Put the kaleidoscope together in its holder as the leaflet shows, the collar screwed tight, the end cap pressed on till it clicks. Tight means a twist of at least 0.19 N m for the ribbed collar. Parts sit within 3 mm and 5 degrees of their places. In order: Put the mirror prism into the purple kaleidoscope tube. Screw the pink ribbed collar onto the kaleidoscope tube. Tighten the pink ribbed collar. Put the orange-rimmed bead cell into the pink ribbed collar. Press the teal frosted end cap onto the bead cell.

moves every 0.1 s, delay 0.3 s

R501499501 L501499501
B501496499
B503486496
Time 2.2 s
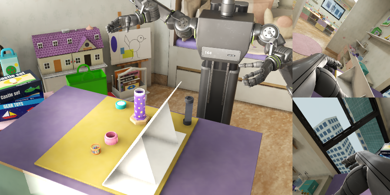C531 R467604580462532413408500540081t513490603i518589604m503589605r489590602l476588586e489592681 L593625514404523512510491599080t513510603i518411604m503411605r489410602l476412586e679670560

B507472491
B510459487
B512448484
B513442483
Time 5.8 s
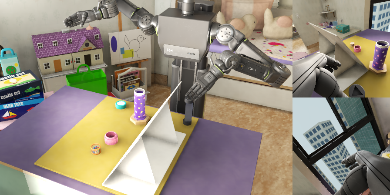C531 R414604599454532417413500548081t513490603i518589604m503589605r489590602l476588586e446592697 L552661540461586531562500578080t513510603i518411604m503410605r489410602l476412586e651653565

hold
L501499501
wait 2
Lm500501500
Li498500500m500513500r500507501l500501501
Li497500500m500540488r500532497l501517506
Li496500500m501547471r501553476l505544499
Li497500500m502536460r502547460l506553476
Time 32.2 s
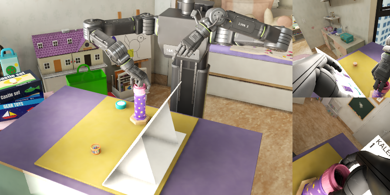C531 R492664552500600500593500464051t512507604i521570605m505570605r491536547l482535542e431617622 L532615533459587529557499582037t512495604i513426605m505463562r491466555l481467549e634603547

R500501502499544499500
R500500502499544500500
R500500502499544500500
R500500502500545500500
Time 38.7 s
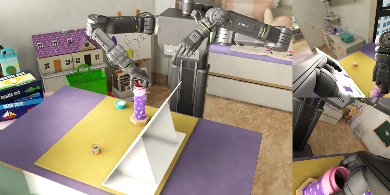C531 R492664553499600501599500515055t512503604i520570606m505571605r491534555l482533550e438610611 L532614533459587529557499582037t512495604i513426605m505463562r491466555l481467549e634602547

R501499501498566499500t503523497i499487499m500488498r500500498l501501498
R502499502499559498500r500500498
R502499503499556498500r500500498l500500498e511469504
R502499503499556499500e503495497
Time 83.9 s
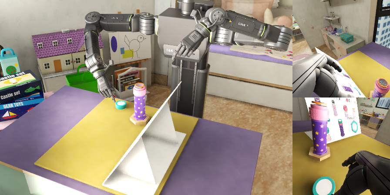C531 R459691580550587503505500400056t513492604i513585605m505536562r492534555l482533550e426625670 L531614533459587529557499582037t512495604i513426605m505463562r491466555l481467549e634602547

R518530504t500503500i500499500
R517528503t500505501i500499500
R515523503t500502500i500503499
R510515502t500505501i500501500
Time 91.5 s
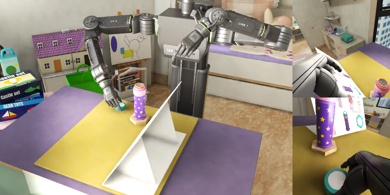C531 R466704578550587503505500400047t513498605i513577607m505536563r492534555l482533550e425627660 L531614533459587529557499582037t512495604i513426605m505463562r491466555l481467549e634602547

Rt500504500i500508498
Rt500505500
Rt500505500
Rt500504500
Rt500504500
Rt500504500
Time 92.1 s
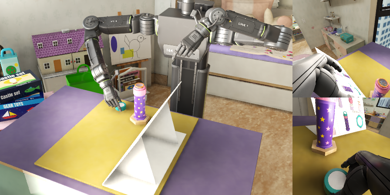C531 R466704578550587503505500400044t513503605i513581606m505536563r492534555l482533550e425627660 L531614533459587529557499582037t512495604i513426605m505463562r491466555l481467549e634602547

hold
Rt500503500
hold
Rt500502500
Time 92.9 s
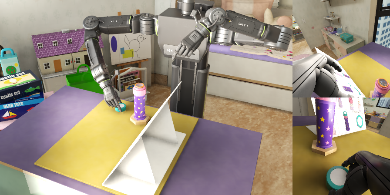C531 R466704578550587503505500400037t513510604i513583606m505536563r492534555l482533550e425627660 L531614533459587529557499582037t512495604i513426605m505463562r491466555l481467549e634602547

Rt500502500
hold
Rt500498500i499500500
Rt501503499i500495501m500500499
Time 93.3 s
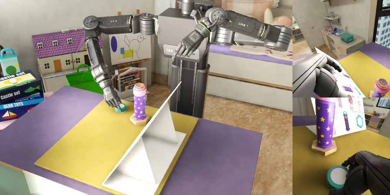C531 R466704578550587503505500400035t513512604i513583606m505536563r492534555l482533550e425627660 L531614533459587529557499582037t512495604i513426605m505463562r491466555l481467549e634602547

Rt500501500i500497500
Rm500501500
Rt500501500
Rt500507499i500494501m500500498r500500499l500500499
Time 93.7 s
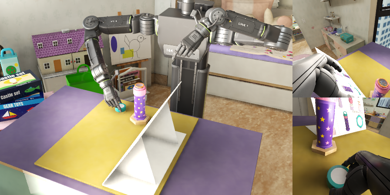C531 R466704578550587503505500400033t513514604i513581606m505536562r492534555l482533550e425627660 L531614533459587529557499582037t512495605i513426605m505463562r491466555l481467549e634602547

Rt501513498i500488502r500500497l501500498
Ri500487502m500500497
Rt501513498i501486501m500500497l501500498
Rr500500498l500500498
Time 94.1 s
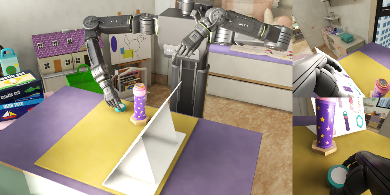C531 R466704578550587503505500400031t513515604i513580606m505537561r492534554l482533549e425627660 L531614533459587529557499582037t512495604i513426605m505463562r491466555l481467549e634602547

Rt501514498m500500497r500500498
Ri500488501r500500498l500500498
Rm500500497r500500498
hold
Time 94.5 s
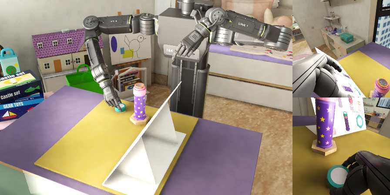C531 R466704578550587503505500400030t513515604i513578606m505537557r492533551l482533546e425627660 L531614533459587529557499582037t512495604i513426605m505463562r491466555l481467549e634602547

R501498500m500500498r500501498l500501498
R500490501
R500480501m500501498
R501471499e500490509
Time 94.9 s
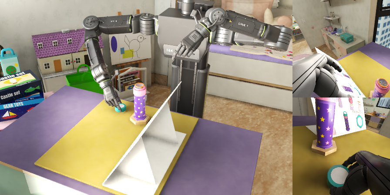C531 R466704578550587503505500400030t513516605i513579606m505537555r492533549l482533545e425627660 L531614533459587529557499582037t512495604i513426605m505463562r491466555l481467549e634602547

R502464496500501500500r500501499l500501499e500489508
R504458490500502500500e500488504
R506451484500503500500e500489500
R508444479500504500500e500488495
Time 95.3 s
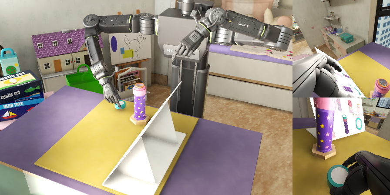C531 R465698578550587502505500400030t513516605i513579606m505538553r492534548l482534544e425626662 L531614534459587529557499582037t512495604i513426605m505463562r491466555l481467549e634602547

R509440476500504500500r499501499e500485489
R510438474500503500500
R511437472
R513438471500502500500
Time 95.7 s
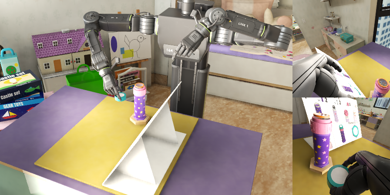C531 R467683572550587501502500400030t513516605i513579606m505538553r492535547l482535543e425622664 L531614533459587529557499582037t512495604i513426605m505463562r491466555l481467549e634602547

R515440471
R520449470499502500500
R525459470499502499500e504475463
R527475474
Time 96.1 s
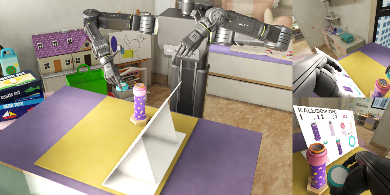C531 R471661562550587500499501400030t513516605i513579606m505538553r491536547l482535543e425615656 L531614533459587529557499582037t512495604i513426605m505463562r491466555l481467549e634602547

R525487480500502500500
R517495488
hold
hold
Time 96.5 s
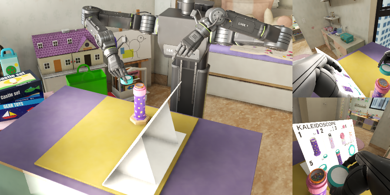C531 R478651554550586499497500400030t513516605i513579606m505538553r491536547l482535543e426609648 L531614533459587529557499582037t512495605i513426605m505463562r491466555l481467549e634602547

hold
hold
R501500501
R505501502t500515497i501484501
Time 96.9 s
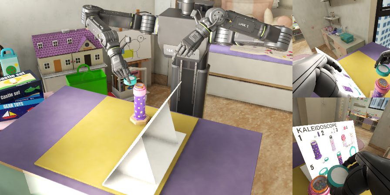C531 R481651552550587498496500400030t513516605i513579606m505538553r491536547l482535543e427607643 L532614533459587529557499582037t512495604i513426605m505463562r491466555l481467549e634602547

R511502505
R518503507t500517496i501483500
R524504509
R526505509
R523505508
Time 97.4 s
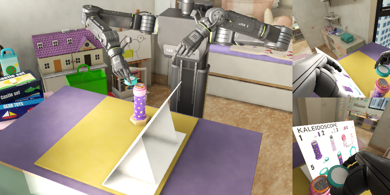C531 R482651552550587498496500400030t512516604i513579606m505538553r491536547l482535543e427607643 L531614533459587529557499582037t512495604i513426605m505463562r491466555l481467549e634602547

R517504506
R510504504
R505504503
R502505502t502516497
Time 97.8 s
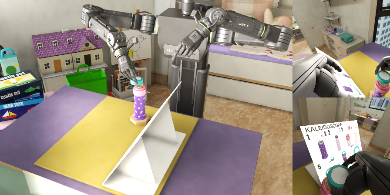C531 R489653555550587498496500400029t512516604i513578606m505538553r491536547l482535543e427606641 L532614533459587529557499582037t512495604i513426605m505463562r491466555l481467549e634602547

R501506501
R501507501
R501508501
R501509501
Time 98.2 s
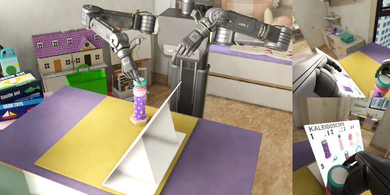C531 R491654555550587498496500400030t512516604i513578606m505538553r491536547l482535543e427607640 L531614533459587529557499582037t512495604i513426605m505463562r491466555l481467549e634602547

R501509502
R501510502
R501509501t503517496
R501509501e500501497
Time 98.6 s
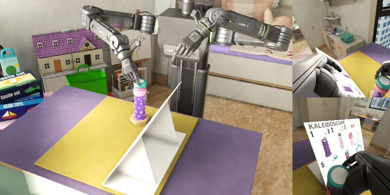C531 R492657555550587498496500400030t512516605i513578606m505538553r491536547l482535543e427607640 L532614533459587529557499582037t512495604i513426605m505463562r491466555l481467549e634602547

R500509501e501501496
R500510501e501501496
R500511501t499515497i500482501
R500511500
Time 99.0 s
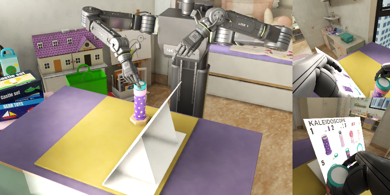C531 R492660556550587498496500400029t514517604i513579606m505538553r491536547l482535543e427608640 L531614533459587529557499582037t512495604i513426605m505463562r491466555l481467549e634602547

hold
hold
R501504501
R501499501
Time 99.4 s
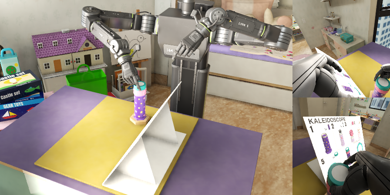C531 R491661555550587498496499400029t515517604i513579606m505538552r491536547l482535543e427609639 L532614534459587529557499582037t512495604i513426605m505463562r491466555l481467549e634602547

R501494501
R501490501
R501489501
R501490501
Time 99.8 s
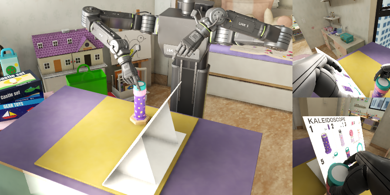C531 R491661555550587498496500400029t515517604i513579606m505538552r491536547l482535543e427609639 L532614534459587529557499582037t512495604i513426605m505463562r491466555l481467549e634602547

hold
R501497501t500517496i502484501
hold
hold
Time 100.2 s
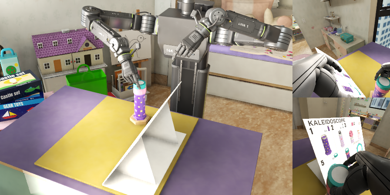C531 R491659555550587498496500400030t513516605i512578606m505538553r491536547l482535543e427608640 L531614533459587529557499582037t512495604i513426605m505463562r491466555l481467549e634602547

hold
R501502501
R500504501
R500507501
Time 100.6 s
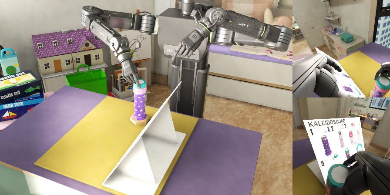C531 R491658555550587499496500400030t512516604i513578606m505538553r491536547l482535543e427607640 L531614533459587529557499582037t512495604i513426605m505463562r491466555l481467549e634602547

R500507501t501513498i500487501
R500505501t500504499i500496500
Rt500499500i500501500
Rt500499500
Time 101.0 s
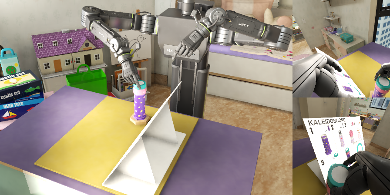C531 R491660555550587499496501400030t512516604i513578606m505538553r491536547l482535543e427608639 L532614533459587529557499582037t512495604i513426605m505463562r491466555l481467549e634602547

Rt500498500i500502500
Rt500498500i500502500
Rt500493500i500505499m500500501r500499501l500500501
Rt500482500i500507498m500499505
Rt500478499i500507498r500500504l501498504
Ri500504499m500500505r500499504l500499503
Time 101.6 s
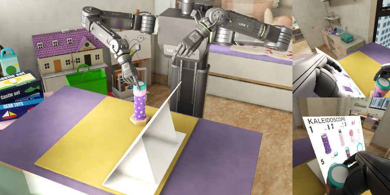C531 R491661555550587498496500400035t512513604i513583606m505538553r491536547l482535543e427609639 L532614533459587529557499582037t512495604i513426605m505463562r491466555l481467549e634602547

Ri500501500m500500505r500499506l501499505
hold
R500498501m500499503r500500504l501499503
R496490500r500500502l500500501
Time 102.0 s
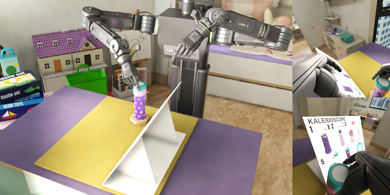C531 R491661555550587498496500400061t512490604i513590604m505537559r491534552l482534547e427609639 L532614533459587529557499582037t512495604i513426605m505463562r491466555l481467549e634602547

R491481499m500500501l500500501
R486471500
R484465503
R487459512e499491522
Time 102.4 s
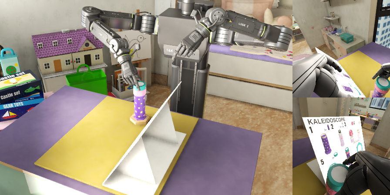C531 R491660555550587498496500400061t512490603i513589604m505536562r491534555l482533549e427608640 L532614533459587529557499582037t512495604i513426605m505463562r491466555l481467549e634602547

R491454522e499491529
R497450533
R502449541
R505450543
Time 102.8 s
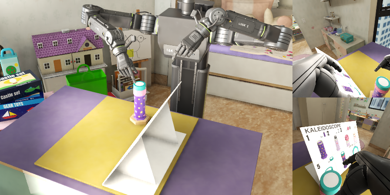C531 R485647557550587498496500400061t512490603i513589604m505537562r491534555l482533550e426606647 L531614533459587529557499582037t512495604i513426605m505463562r491466555l481467549e634602547

R506454541
R506462534
R505471526
R503482516
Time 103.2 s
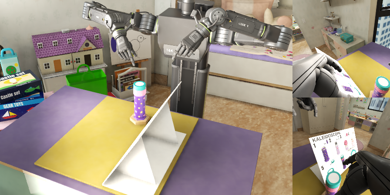C531 R486633568550587497496500400061t512490603i513589604m505537562r491534555l482533550e426605656 L532614534459587529557499582037t512495604i513426605m505463562r491466555l481467549e634602547

hold
R501497504
hold
hold
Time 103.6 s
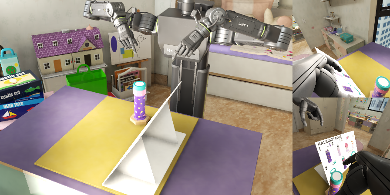C531 R487624576550587498496500400061t512490603i513589604m505537562r491534555l482533550e427606662 L531614533459587529557499582037t512495604i513426605m505463562r491466555l481467549e634602547

hold
hold
hold
hold
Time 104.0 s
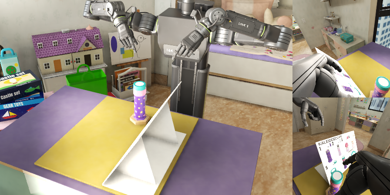C531 R487624576550587498496500400061t512490603i513589604m505537562r491534555l482533550e427606662 L531614533459587529557499582037t512495604i513426605m505463562r491466555l481467549e634602547

hold
hold
hold
hold
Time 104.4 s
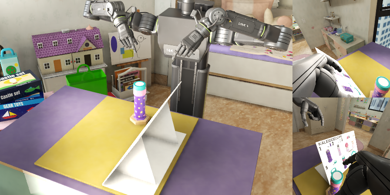C531 R487624576550587498496500400061t512490603i513589604m505537562r491534555l482533550e427606662 L531614533459587529557499582037t512495604i513426605m505463562r491466555l481467549e634602547

done
